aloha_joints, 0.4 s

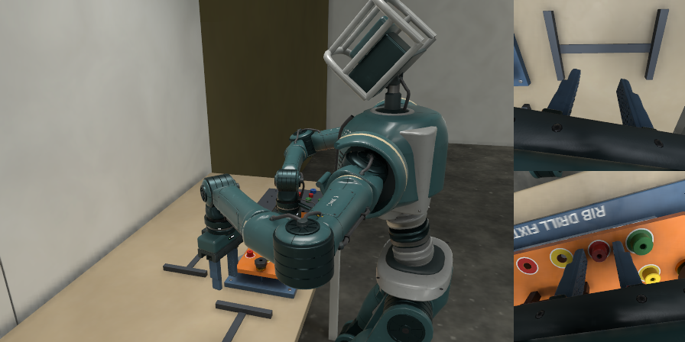R joints 75 9 -97 113 -107 87 -81, 285 38 73, -1 0 -100, -11 99 0, 33. L joints 113 93 -114 131 -92 89 -148, 304 366 167, 0 -1 -100, 12 99 0, 47. Torso joints 430. Base. Camera -129 1049 699, 42 -84 -34, -90 -44 -4
[1.966, 1.615, -1.998, 2.289, -1.603, 1.552, -2.580, 0.42, 1.300, 0.151, -1.693, 1.965, -1.871, 1.526, -1.418, 0.30, 0.430, 0.000, 0.000, 0.000]

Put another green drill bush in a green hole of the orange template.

[1.966, 1.615, -1.998, 2.289, -1.603, 1.552, -2.580, 0.42, 1.360, 0.325, -1.641, 2.104, -1.806, 1.555, -1.449, 0.30, 0.430, 0.000, 0.000, 0.000]
